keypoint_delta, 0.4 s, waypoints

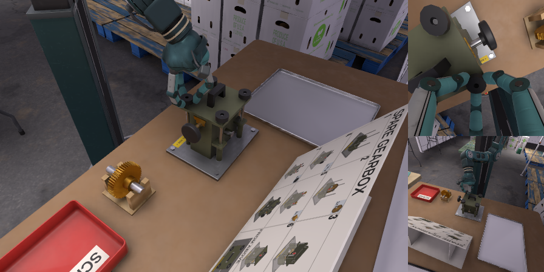R -37 405 538, 0 100 0, -100 0 8, 24, tips 0 -20 152, 18 10 152, -18 10 152. Base. Camera 571, 1 70 71, 100 -1 0

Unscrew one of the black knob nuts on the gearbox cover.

R499497499483500517520501483t500527485i467481475m531482477 B500500500
